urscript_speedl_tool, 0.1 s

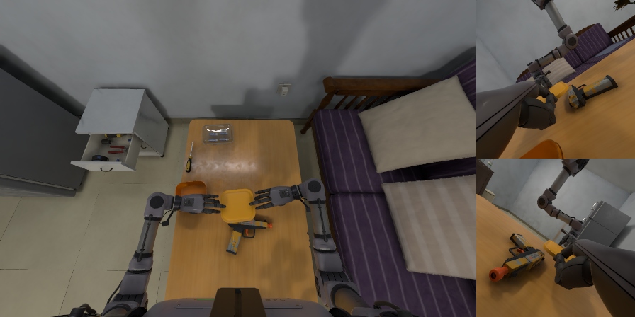R 134 774 68, -45 88 -14, -87 -47 -14, 24, tips 28 79 95, 25 101 126, 5 135 117, -16 101 122, -40 102 103. L -137 774 44, 47 88 -6, -88 47 -2, 21, tips 28 -82 93, 26 -101 125, 5 -134 117, -16 -100 122, -40 -102 103. Base. Head 0 69. Camera 989, 0 93 36, 100 0 0

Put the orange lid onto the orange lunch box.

speedl(in_tool([0.000, 0.000, 0.000, 0.00, 0.00, 0.00]), a=5) # right
rq_move(233) # right
set_thumb([0.000, 0.000, 0.000]) # right
set_index([0.000, 0.000, 0.000]) # right
set_middle([0.000, 0.000, 0.000]) # right
set_ring([0.000, 0.000, 0.000]) # right
set_little([0.000, 0.000, 0.000]) # right
speedl(in_tool([0.000, 0.000, 0.000, 0.00, 0.00, 0.00]), a=5) # left
rq_move(203) # left
set_thumb([0.000, 0.000, 0.000]) # left
set_index([0.000, 0.000, 0.000]) # left
set_middle([0.000, 0.000, 0.000]) # left
set_ring([0.000, 0.000, 0.000]) # left
set_little([0.000, 0.000, 0.000]) # left
set_base([0.000, 0.010, 0.00])
set_head([0.00, 0.00])
